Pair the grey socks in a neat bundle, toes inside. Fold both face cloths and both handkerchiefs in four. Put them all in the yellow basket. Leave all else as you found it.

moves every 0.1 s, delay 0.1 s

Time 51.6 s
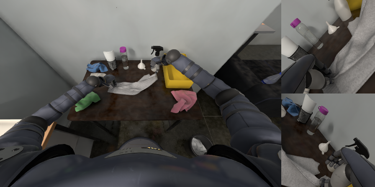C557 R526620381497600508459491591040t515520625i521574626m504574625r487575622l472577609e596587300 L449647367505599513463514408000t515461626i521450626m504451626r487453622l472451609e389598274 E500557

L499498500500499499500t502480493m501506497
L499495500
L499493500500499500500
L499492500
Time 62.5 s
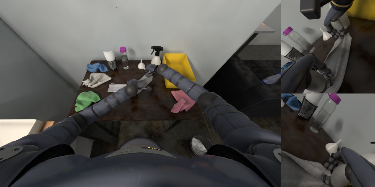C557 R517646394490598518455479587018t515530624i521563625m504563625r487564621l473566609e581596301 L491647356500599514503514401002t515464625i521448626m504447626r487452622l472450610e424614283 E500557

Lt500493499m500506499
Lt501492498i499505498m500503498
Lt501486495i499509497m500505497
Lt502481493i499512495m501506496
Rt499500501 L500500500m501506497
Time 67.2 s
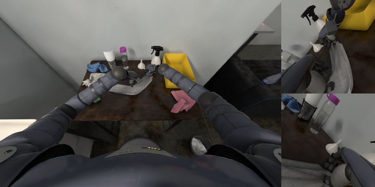C557 R517646394485598515455480587019t515530624i521563625m504563625r487564621l473566609e582595301 L489632360500600500454500411022t515472624i521435625m504435625r487434622l472433610e415602293 E500557

R501498500496499507500 L513508517500512500500
R502498501496499507500t500501500 L514508517501511500500
R501499500495499507500 L514510516501510500500
R501499500495499506500 L514511514500509500500
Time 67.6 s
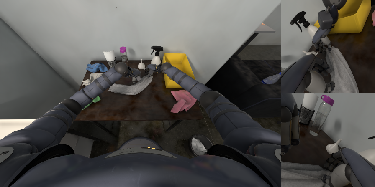C557 R517645394476597510456480588018t515530625i521563625m504563625r487564621l473566609e583594302 L494636366500600500441500419022t515472624i521435625m504435625r487434622l472433610e419601297 E500557

R500499500496499506500 L513512513500507500500
R501499501496499506500 L512513511501506499500
R501499501496498506500 L511514509501505499500
R501498501497499504500 L509512507500503500500
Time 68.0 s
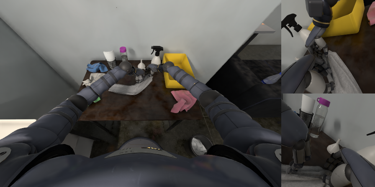C557 R517645394466594502456482588018t515531624i521563625m504563625r487564621l473566609e582593303 L501642373500600501431501428022t515472624i521435625m504435625r487434622l472433610e427599301 E500557

R500499500497499503500 L507509504500502500500
L503504502
L500501500
hold
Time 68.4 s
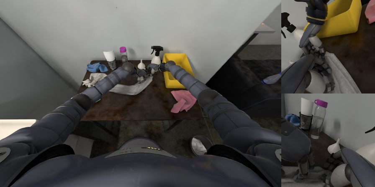C557 R517645394462592498456483588018t515531624i521563625m504563625r487564621l473566609e581593303 L503645374500600500429500430022t515472624i521435625m504435625r487434622l472433610e429599301 E500557

L500500500
hold
L500503500
L500507500
L500509500
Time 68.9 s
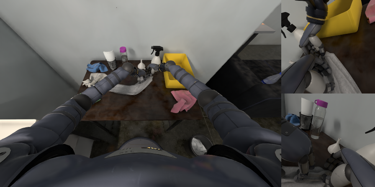C557 R517645394462592498456483588018t515531624i521563625m504563625r487564621l473566609e581593303 L503646374500600500429501430022t515472624i521435625m504435625r487434622l472433610e430600301 E500557

L500508500
hold
hold
L499505499
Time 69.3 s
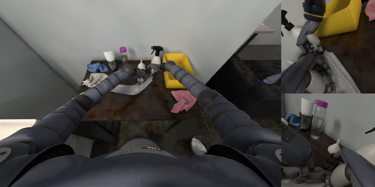C557 R517645394462592498456483588018t515531624i521563625m504563625r487564621l473566609e581593303 L504648375501600501429501430022t514472624i521436625m504435625r487434622l472433610e430600301 E500557

Lm500499500
L499506499t501499500i500498501
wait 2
R500499500 Li501498501
R501496500 Lt501499501
R502494501
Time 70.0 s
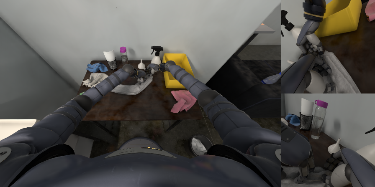C557 R517644394462592498456483588018t515531624i521563625m504563625r487564621l473566609e581593303 L504648375501600501429502430022t514472624i521436625m504435625r487434622l472433610e430601301 E500557

R502492501 Li500497500
R502491501 Lt501499500
R502490501
R503490501 Li500497501
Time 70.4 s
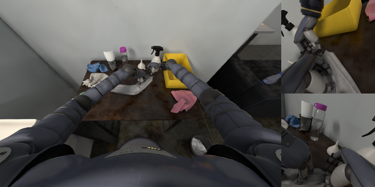C557 R518641394462592498456483588018t515530624i521563625m504563625r487564621l473566609e583592304 L504648375501600501429502430022t515472625i521435625m504434625r487434622l472433610e430601301 E500557

R503489501t499500500
R503489501
R503489501 Lt502500499
R503489500 Li500499500
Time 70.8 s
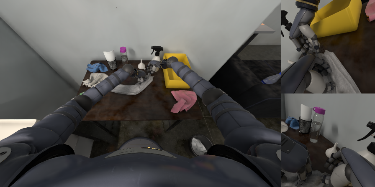C557 R519636394462592498456483588020t516528625i521563625m504563625r487564621l473566609e585591304 L504648375501600501429502430022t515471625i521433626m504434625r487434622l472433610e430600301 E500557

R503488500t498503499e508493501
R503488500t498504499 Lt501502500i500502500
R503488500t498505499 Lt500502500r500502500l500502500
R503490501t498506499 Lt499497500i500505499m500501500r500504500l500504500
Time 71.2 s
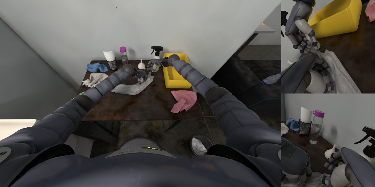C557 R519632393462593498456484588022t515527625i521563625m504563625r487564621l473566609e588589304 L504647375502600502429502430023t516471624i521430626m504434625r487434622l472433610e430600301 E500557

R502491501t498507499 Lt500492498i499508498m500502499
Rt499508498 L497508498t500489497i499510497m500503499
R501496501t499507498 Lt500493498i499508498r500502500l500501500
Lt500498500i500506499
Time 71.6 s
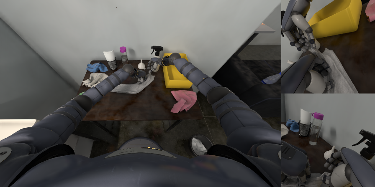C557 R520630393462592498456483588019t515530625i521563625m504563625r487564621l473566609e589588303 L504648375502600502429502430013t516463622i521433625m504436624r487438622l472436610e430601301 E500557

Lt500501501
Lt500503501l500501500
Lt500503501i500504500m500500501r500501500l500502500
Lt500504501
Li500503500m500499501
Rt500505498 Lr500501500
L497508498t499503501
L497510498
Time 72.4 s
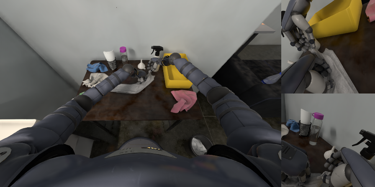C557 R520630393462593498456484588018t515531624i521563625m504563625r487564621l473566609e589588304 L504648375502600502429502430015t516466623i521433626m504437625r487441622l472439610e430601301 E500557

L497511498
L497512498l500501500
L497513498
hold
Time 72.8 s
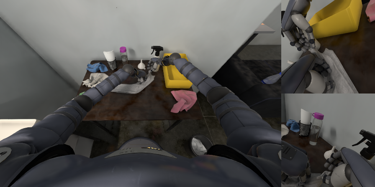C557 R520630393462593498456484588018t515530624i521563625m504563625r487564621l473566609e589588304 L504648376502600502429503430016t515467624i521434626m504437625r487441622l472439610e430601301 E500557

Lt500502501
hold
Rt499504499 L497513497
Lr500501500
Lm500500501
hold
Lt500501500
Rt499505499
R501496502499500500500 Ll501501500
R502495503498500500500
R502494503498499499500
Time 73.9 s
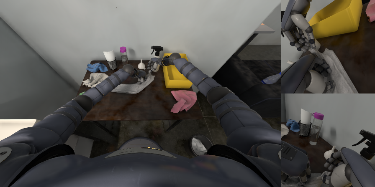C557 R520629393462593497456484588019t515530625i521563625m504563625r487564621l473566609e589588304 L504648376502600502429503430016t515467624i521434626m504438625r487442622l472440610e431601301 E500557

R502493503497499499500t500506499
R502492503497499499500 L496514497
R502491503497499499500
R503491503497499499500t499504499
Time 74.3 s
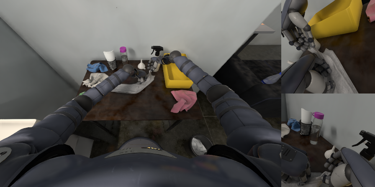C557 R521627393464593494454488588015t515533624i521563625m504563625r487564621l473566609e588585306 L504648376502600502429503430016t515467624i521435625m504438625r487442622l473441610e430601301 E500557

R501497502496498499500t500497500
R501498502496498499500
R501497502496499499500t500496501
R501496502496499499500
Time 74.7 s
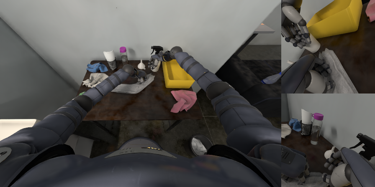C557 R521625393465593489452493588016t515532624i521563625m504563625r487564621l473566609e587583308 L504648376502600502429503430016t515467624i521435625m504438625r487442622l473441610e430601301 E500557

R500497501497499499500t500499500
R500498501497499499500
R501498502497499499500
R501498502
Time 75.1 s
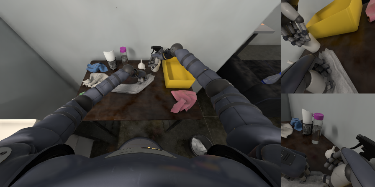C557 R522623393467593484451498587018t515531624i521563625m504563625r487564621l473566609e585581309 L504648376502600502429503430016t515467624i521435625m504438625r487442622l473441610e430601301 E500557

hold
R500500501499500500500
hold
R500501502
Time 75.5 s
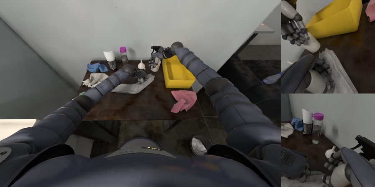C557 R522622393467593482451500587018t515530624i521563625m504563625r487564621l473566609e584580310 L504648376502600502429503430015t515467624i521435625m504438625r487442622l473441610e430601301 E500557

hold
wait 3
R499503502
hold
R500502502
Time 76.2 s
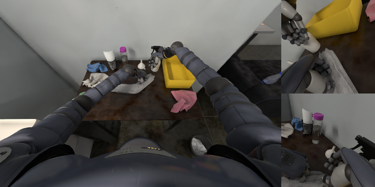C557 R522622393467593482451500587018t515530624i521563625m504563625r487564621l473566609e584580310 L504648376502600502429503430015t515467624i521435625m504438625r487442622l473441610e430601301 E500557

hold
hold
R500501500500500499500 L497510498498500503500
R499501499 L497507498497500503500
R500501498501501499500 L497503498497500503500
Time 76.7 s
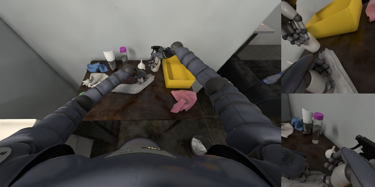C557 R522622393468593482451500587018t515530624i521563625m504563625r487564621l473566609e584580310 L504648375501600502429502430015t515467624i521435625m504438625r487442622l473441610e431600302 E500557

R500501496501502498500 L496497497497500503500
R500501495501503497500 L495491497
R500501494501504497500 L494486497499498501500i500502500
R500501493502505497500 L488482493500496501500m500500499
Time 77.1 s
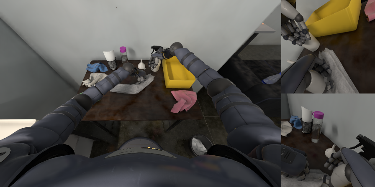C557 R522622391470594484454500589018t515530624i521563625m504563625r487564621l473566609e588580308 L502645374499600499429498429016t515468624i521436625m504437626r487442622l473441610e429599302 E500557

R500501493502507497500t500497500i500502500m500502500r500503500l500502500 L480481488500493500500t500505501i500497500m500496500r500491500l501493500
R500501493502510496500 L473481484500491500500t500506501i500495500m500495500
R501501493502511495500m500502500r500502500 L468481483500490500500r500491500l500493500
R500502493501511495500 L466483482500489500500t500503500l499494500
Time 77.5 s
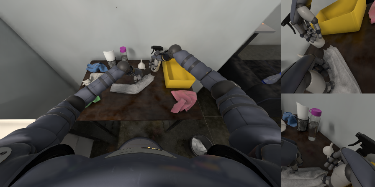C557 R522623388474596491466500594022t514528624i521565625m504565625r487566622l473568609e592581306 L493637368498600499438498422024t515472625i521433625m504434626r487434622l474435610e417600297 E500557

R500503495501512495500e503498499 L466484482500490501500
R500503497501512496500 L468488484499492501500
R500502499501512497500t501498500i500503500m500503500r500502500l500503500 L471491487499494500500t500503500i500498500m500497500r500498500l500497500
R499503499500511497500 L474492489499496500500
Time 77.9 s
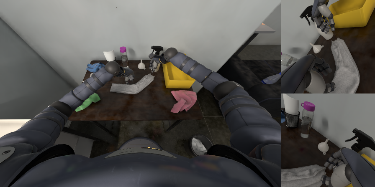C557 R523624387480598497483500599023t514528624i521565625m504566626r487566622l473568609e592581305 L478630361498600499450498414027t515474625i521432626m504432626r487431622l473430610e405599290 E500557

R498503499500511496500r500502500 L475493490500496500500
R498503499500512496500t500499500 L476494490500496500500
R498503499500512496500 L476494490500496500500
R498504500500512496500 L476494490499497501500
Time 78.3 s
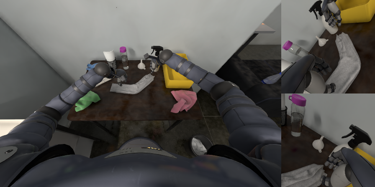C557 R522625387484599500501500600028t515526624i521568625m504568626r487569622l473571609e589582307 L467627356499600499455499410032t515477625i521430626m504430626r487430622l473428610e396597284 E500557

R498504500500512497500t500498500i500502500m500502500r500502500l500502500 L476494491499497501500
R498505501499512497500 L476495492500497500500
R497505501499512497500t500498500r500502500 L476495491500497500500t500503500i500497500m500497500r500497500l500497500e480489486
R496504501499512497500 L477495492500497500500t500504500i500496500m500496500r500495500l500495500
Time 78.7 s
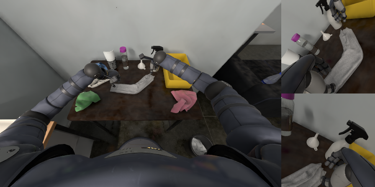C557 R522627387489599502520500598031t515524624i521570625m504570626r487570622l473572609e582584309 L456625352498600499460498408032t515477625i521430626m504430626r487430622l473428610e388593278 E500557

R496504501499513497500t500496500i500503500m500503500r500503500l500504500 L478496493500497500500
R497505502499513496500r500503500 L478497493
R497505502499513496500 L478497493500498500500
R496505502499514497500e479497506 L478497494
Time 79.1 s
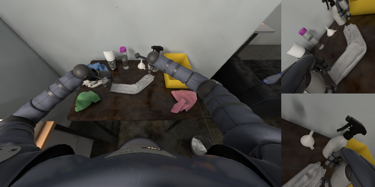C557 R520629388494600502536500593036t515521624i521572625m504572626r487573622l472575609e576584310 L447623349498600499463498407039t515480625i521426626m504426626r487425622l473423610e382590273 E500557

R495505502499514498500 L479497494500499500500
R496505503499513498500 L481498495500499500500
R496505503499512497500 L483499497
R497504503499510498500 L486499498
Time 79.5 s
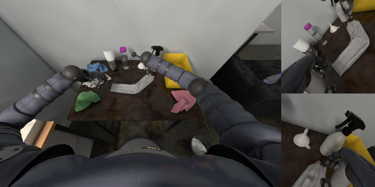C557 R519632389498600501557500582038t515520624i521573625m504573626r487574622l472576609e564583313 L437622347498600499465498406039t515480625i521426626m504426626r487425622l473423610e375584265 E500557

R498503502500507499500 L489500498
R499501501500504499500 L495500499
hold
hold
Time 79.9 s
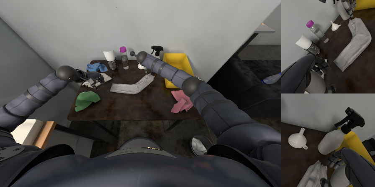C557 R518633390500600500565500576038t515520624i521573625m504573626r487574622l472576609e560582314 L433622346498600499465498406039t515480625i521426626m504426626r487425622l473423610e374582263 E500557

hold
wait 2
R501499499
hold
hold
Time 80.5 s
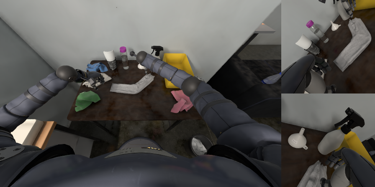C557 R518633389501600500564500576038t515520624i521573625m504573626r487574622l472576609e560582313 L433622346498600499465498406039t515480625i521426626m504426626r487425622l473423610e374582263 E500557

hold
R499504500t500498500i500502500m500502500r500502500l500502500
R500509500
R500513500
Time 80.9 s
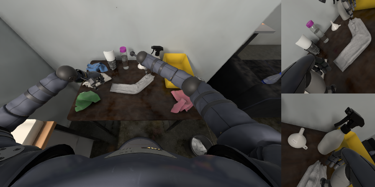C557 R518634389500600500564500576040t515519624i521574625m504574626r487575622l472577609e560583313 L433622346498600499465498406039t515480625i521426626m504426626r487425622l473423610e374582263 E500557

R500516500500500501500
R500518500
R501517500
R501514500
